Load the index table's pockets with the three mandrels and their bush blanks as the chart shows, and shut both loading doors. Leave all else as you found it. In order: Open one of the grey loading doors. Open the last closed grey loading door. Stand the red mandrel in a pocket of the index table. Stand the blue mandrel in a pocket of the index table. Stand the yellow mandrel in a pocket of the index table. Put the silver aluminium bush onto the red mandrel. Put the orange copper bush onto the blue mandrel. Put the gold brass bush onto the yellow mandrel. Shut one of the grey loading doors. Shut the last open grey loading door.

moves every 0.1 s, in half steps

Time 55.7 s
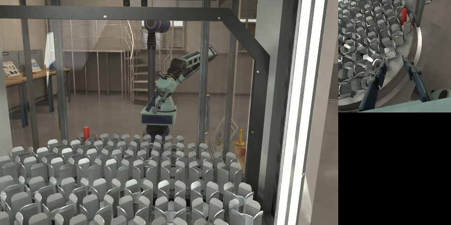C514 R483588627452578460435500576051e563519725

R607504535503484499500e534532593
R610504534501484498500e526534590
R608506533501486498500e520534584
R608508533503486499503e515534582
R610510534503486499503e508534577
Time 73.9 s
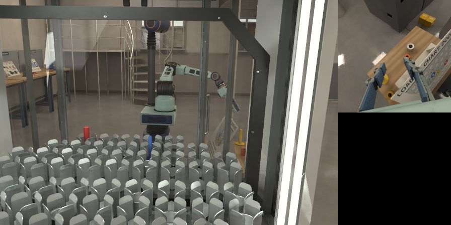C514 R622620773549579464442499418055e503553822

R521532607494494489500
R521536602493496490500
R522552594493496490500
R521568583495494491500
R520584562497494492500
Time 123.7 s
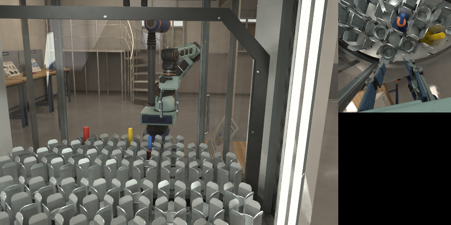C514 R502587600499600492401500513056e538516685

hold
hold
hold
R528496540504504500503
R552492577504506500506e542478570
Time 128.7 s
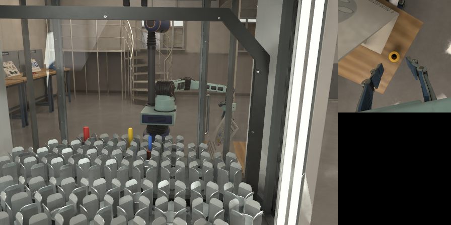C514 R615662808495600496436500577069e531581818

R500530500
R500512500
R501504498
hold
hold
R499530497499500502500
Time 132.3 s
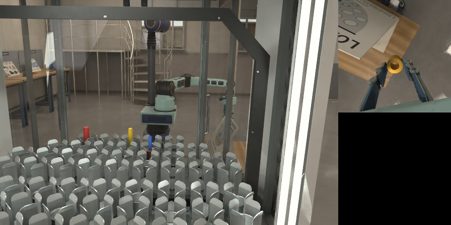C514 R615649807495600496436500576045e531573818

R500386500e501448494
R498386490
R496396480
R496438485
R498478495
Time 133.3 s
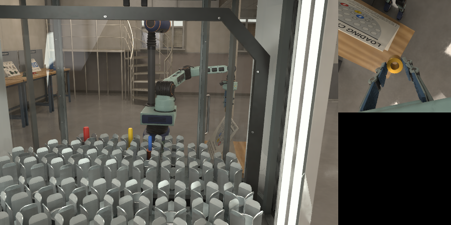C514 R615619805495600496435500576045e531560816

R488464470
R475436440500498500500e487452494
R467436416500496500500e483438490
R463456405500494500500
R459476399499494502500
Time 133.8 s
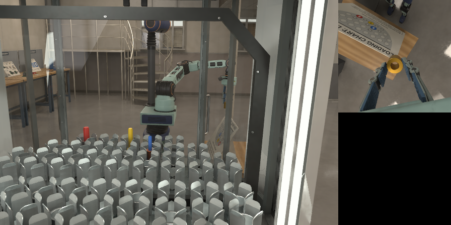C514 R608608788496600496433500574045e527549814

R459486399497494501500
R458490396497494501500
R456492396497494501500e507484490
R454494395497492501500
R453494397497490501500
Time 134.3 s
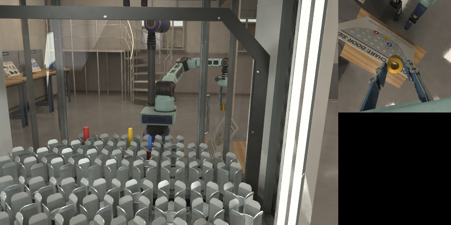C514 R597606760496600496428500570045e527543812

R449494397499490502500
R448496398499490502500
R447498400497490501500e519478478
R444498403498488499500e521476474
R442498402498488499500
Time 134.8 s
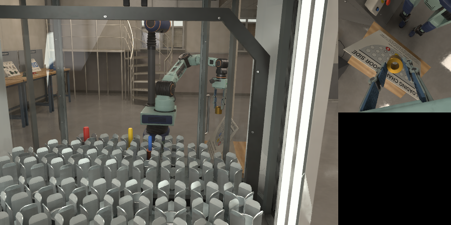C514 R583606732496600496421499562045e532535805

R441498404497488501500
R439498403497486501500
R438500405497486501500e532466451
R436500406497484501500e539476450
R435500408497484501500
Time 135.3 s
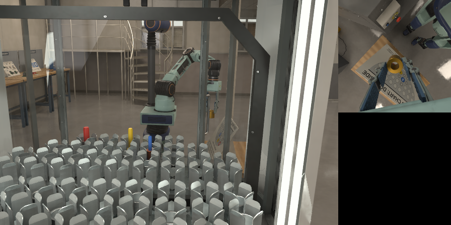C514 R567606707497600495414500551045e540525793

R433500407497484501500
R431500406497484501500
R431500411497484501500
R429498411497484501500
R428494413497486501500
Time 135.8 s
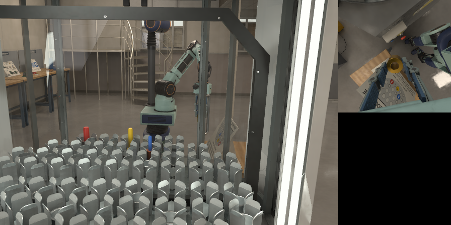C514 R548607682498600495407500537045e546512770

R425492414497486501500
R424490416497486501500
R421488419497486501500
R418486420497488501500
R417484423497488501500
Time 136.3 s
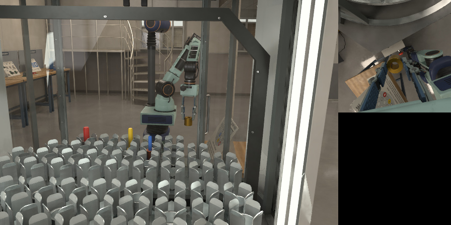C514 R528606660498600494403500525045e542501744

R414480424497488501500e484490415
R410478427497490501500e494500418
R412476432497490501500e484498422
R411472436497490501500e485504423
R408470442497492501500e481506427
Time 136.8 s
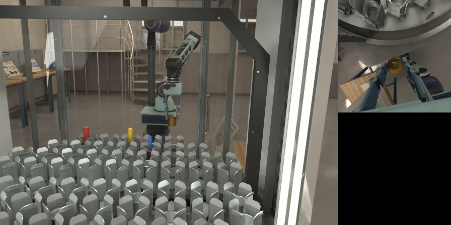C514 R504600641500600494401500515045e537499721

R407470443499494502500e467502429
R406468445499494502500
R405466444497494501500
R406468447497492501500
R406468445497492501500
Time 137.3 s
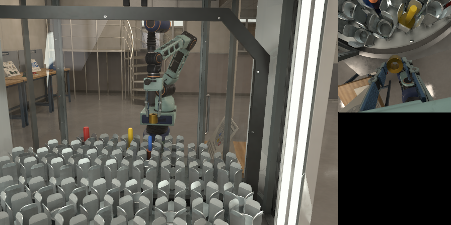C514 R479593625500600494400500508045e526501701

R409472440499494502500
R412476437499496502500
R430484443
R445488452497498501500
R465494466
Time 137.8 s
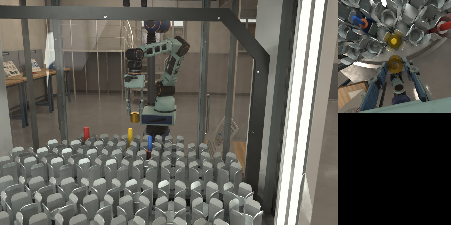C514 R458588609500600495400500504045e515509681

R480496477
R492496489
hold
hold
hold
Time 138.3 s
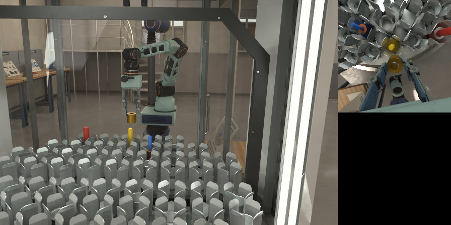C514 R456588606500600494400500504045e513510678

hold
R498498477
R498498453
R498502442
R500504447
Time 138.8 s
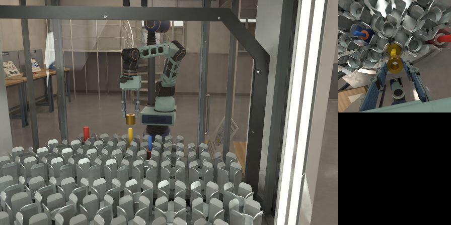C514 R456588598500600494400500504045e510516672

R500510471497500501500
R500516491
R502518501
R501514503
R500512500
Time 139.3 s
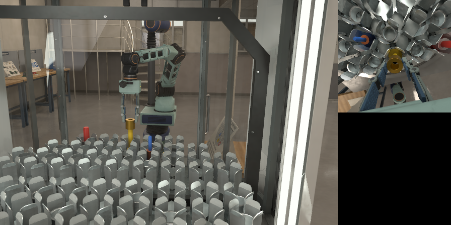C514 R456593594500600493400500504045e509518669

R500514500
R499524502
R500534500
R500536500
R500538500
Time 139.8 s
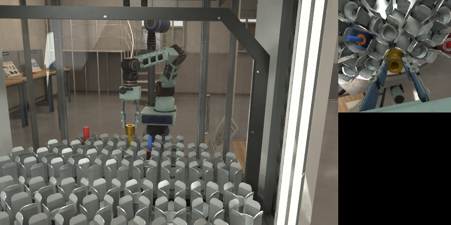C514 R456601594500600493400500504045e510520667

R500546500
R499552502
R500554500
R499552502
R502542501
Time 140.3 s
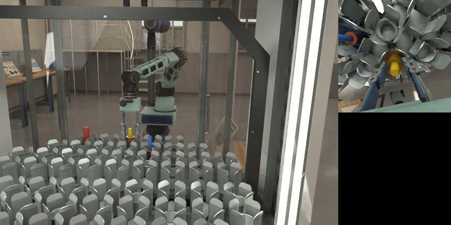C514 R456616594500600493400500504045e511525664

R501528503
R500514500
R500506500
hold
hold
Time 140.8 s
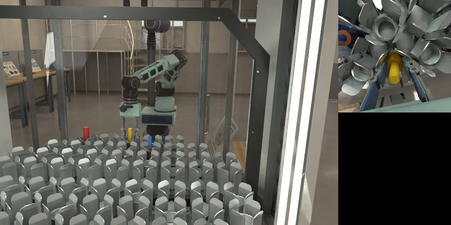C514 R456620594500600493400500504045e512527663

R502498501500500500515
R500498500500500500505
hold
hold
R502496501
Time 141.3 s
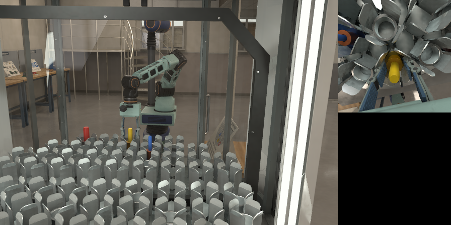C514 R455620594499600493400500504050e512527663

R502470501
R503440499
R501422498
R499418502
R499414502
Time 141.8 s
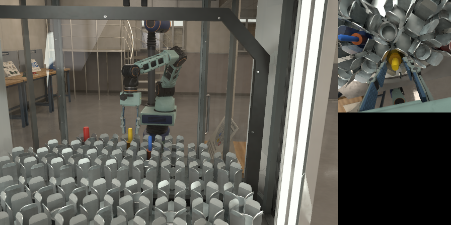C514 R456605594499600493400500504050e511521667

R499418502
R499448502
hold
hold
hold
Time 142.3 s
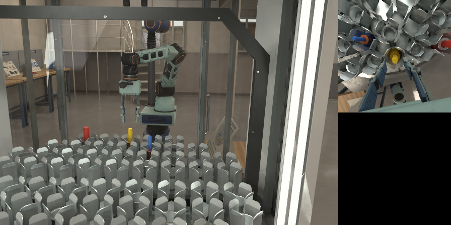C514 R456593594499600493400500504050e510519669

R500500500
hold
B499501500
B497505499
B495510498
B492515498
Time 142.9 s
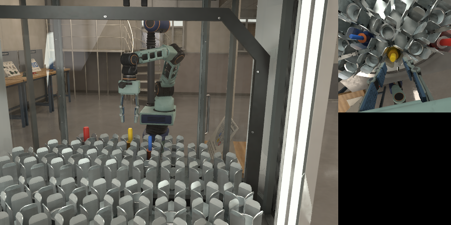C514 R454593597499600493400500504050e508519671

B489520498
B486525497
B484528496
B483531496
B482534496
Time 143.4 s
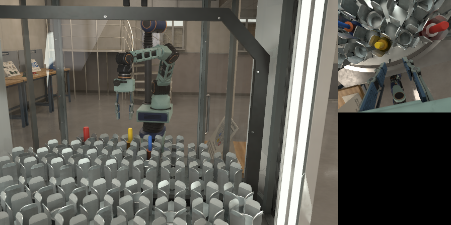C514 R445593613499600493400500506050e501519685

B481535495
B480537495
B480537495
B481535495
B481534495
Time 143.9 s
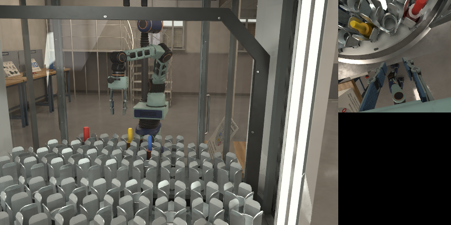C514 R434593635499600493400500507050e491519705

B482532496
B484530496
B486526497
B488521497
B490517498
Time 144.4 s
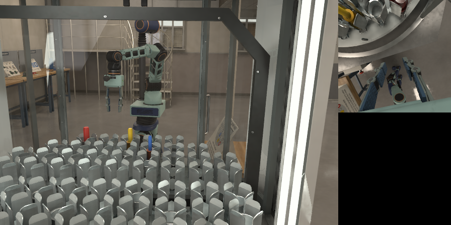C514 R426593650499600493400500509050e484519721

B493512498
B496507499
hold
hold
hold
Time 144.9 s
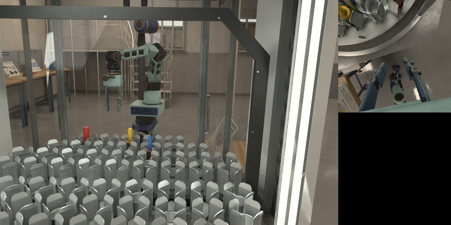C514 R424593653499600493400500509050e482519725

hold
R480486506491500500503
R456470513481498502494
R435456520472498503500
R424448522465496504491
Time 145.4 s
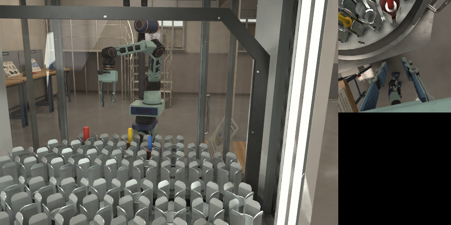C514 R414586656498597477400500508042e479512730

R419448517461496504500
R421454514463498503500
R425460509463498503500
R428466502463496505500
R430470498461496504500
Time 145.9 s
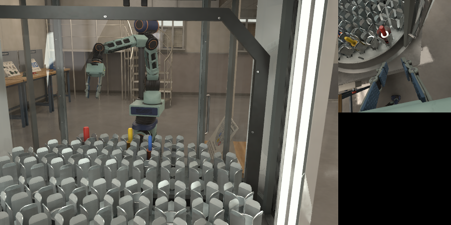C514 R393575657498583444400500504042e468502743

R428474493462496502503
R420480482464494501500
R411486469468492503497
R406496456478486501500
R408504446487482500500
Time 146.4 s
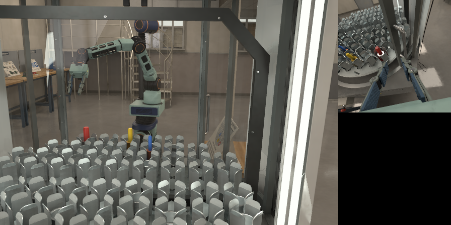C514 R373571651503566425400500496040e449508739

R423512448496484500500
R443514456500486500500
R464510468502490501500
R477508478502494501500
R491504491
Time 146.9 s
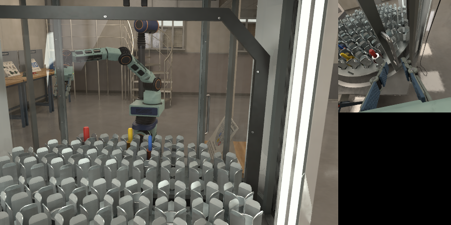C514 R358574640512566426401500484040e428525732

R499502497
hold
hold
R503512470
R506524441
